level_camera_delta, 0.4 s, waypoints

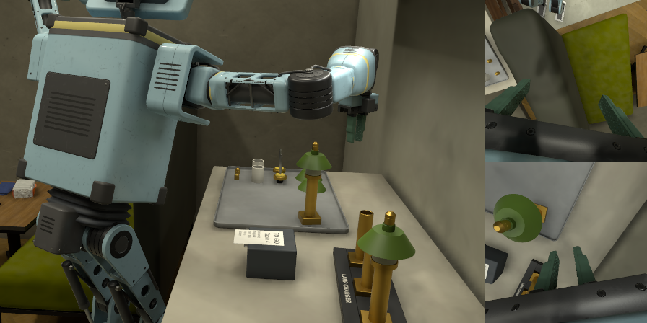R 323 304 1327, 0 100 0, 80 0 60, 24. L -375 170 1795, 0 100 0, -84 0 54, 110. Base. Camera 1382, 1 28 96, 100 -4 0

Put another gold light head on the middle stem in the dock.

R506504572500488500500 L500500500
